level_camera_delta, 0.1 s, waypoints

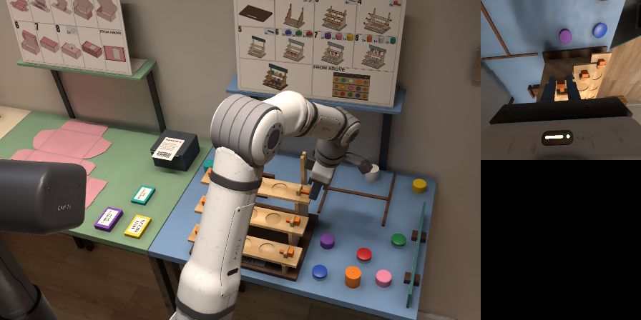R 92 915 903, -24 97 9, -36 0 -93, 21. Base. Camera 1090, -7 66 75, 99 11 0

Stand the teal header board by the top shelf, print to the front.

R511499495500499500499 B501500500
